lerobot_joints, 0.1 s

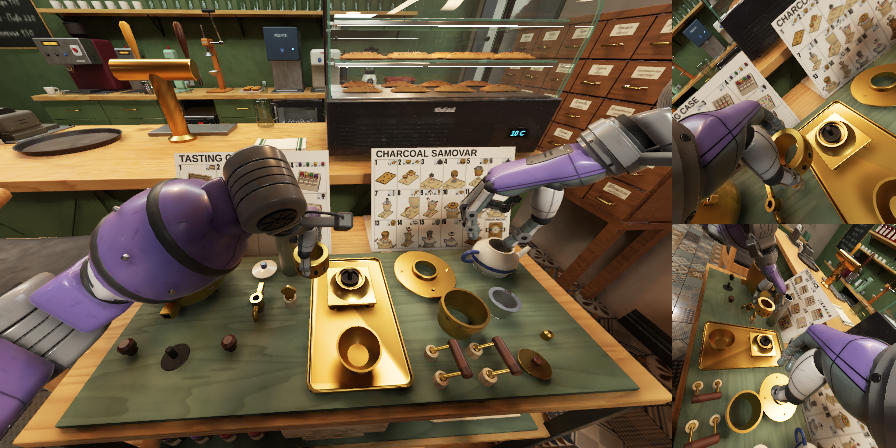R joints 108 86 -53 119 110 -74 -15, 421 -283 262, 0 0 -100, 64 76 0, 31, tips 15 24 124, 24 70 125, 6 70 125, -10 40 67. L joints 99 23 -61 117 42 -102 61, 506 -5 171, 0 0 -100, -98 21 0, 60, tips 15 -10 124, 24 -86 125, 6 -85 125, -10 -42 56. Torso joints 345. Base. Head -8 37. Camera 196 -12 478, 79 -11 -60, -14 -99 0
{"right_j1.pos": 107.9, "right_j2.pos": 86.2, "right_j3.pos": -53.5, "right_j4.pos": 119.3, "right_j5.pos": 110.0, "right_j6.pos": -73.9, "right_j7.pos": -14.8, "right_grip.pos": 32, "right_thumb_x.pos": 15.2, "right_thumb_y.pos": 23.7, "right_thumb_z.pos": 124.1, "right_index_x.pos": 23.6, "right_index_y.pos": 70.0, "right_index_z.pos": 125.2, "right_middle_x.pos": 6.4, "right_middle_y.pos": 69.5, "right_middle_z.pos": 125.2, "right_ring_x.pos": -10.0, "right_ring_y.pos": 40.2, "right_ring_z.pos": 66.5, "left_j1.pos": 99.3, "left_j2.pos": 22.7, "left_j3.pos": -61.1, "left_j4.pos": 116.6, "left_j5.pos": 42.4, "left_j6.pos": -101.8, "left_j7.pos": 61.5, "left_grip.pos": 63, "left_thumb_x.pos": 15.0, "left_thumb_y.pos": -10.1, "left_thumb_z.pos": 124.5, "left_index_x.pos": 23.9, "left_index_y.pos": -86.1, "left_index_z.pos": 125.2, "left_middle_x.pos": 5.8, "left_middle_y.pos": -84.7, "left_middle_z.pos": 124.9, "left_ring_x.pos": -10.2, "left_ring_y.pos": -42.1, "left_ring_z.pos": 56.1, "t1.pos": 344.8, "forward.pos": 0.0, "left.pos": 0.0, "turn_left.pos": 0.0, "pan.pos": -8.0, "tilt.pos": 37.1}

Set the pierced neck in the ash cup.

{"right_j1.pos": 107.9, "right_j2.pos": 86.3, "right_j3.pos": -53.5, "right_j4.pos": 119.4, "right_j5.pos": 110.1, "right_j6.pos": -73.7, "right_j7.pos": -14.9, "right_grip.pos": 33, "right_thumb_x.pos": 14.8, "right_thumb_y.pos": 23.2, "right_thumb_z.pos": 124.6, "right_index_x.pos": 23.7, "right_index_y.pos": 69.6, "right_index_z.pos": 125.3, "right_middle_x.pos": 6.4, "right_middle_y.pos": 69.7, "right_middle_z.pos": 125.3, "right_ring_x.pos": -10.0, "right_ring_y.pos": 40.4, "right_ring_z.pos": 66.9, "left_j1.pos": 102.9, "left_j2.pos": 12.8, "left_j3.pos": -65.8, "left_j4.pos": 106.3, "left_j5.pos": 39.2, "left_j6.pos": -102.3, "left_j7.pos": 66.9, "left_grip.pos": 47, "left_thumb_x.pos": 17.1, "left_thumb_y.pos": -42.5, "left_thumb_z.pos": 118.5, "left_index_x.pos": 22.7, "left_index_y.pos": -68.1, "left_index_z.pos": 123.6, "left_middle_x.pos": 5.9, "left_middle_y.pos": -68.7, "left_middle_z.pos": 122.0, "left_ring_x.pos": -10.1, "left_ring_y.pos": -42.1, "left_ring_z.pos": 56.0, "t1.pos": 344.9, "forward.pos": 0.0, "left.pos": 0.0, "turn_left.pos": 0.0, "pan.pos": -8.0, "tilt.pos": 37.1}
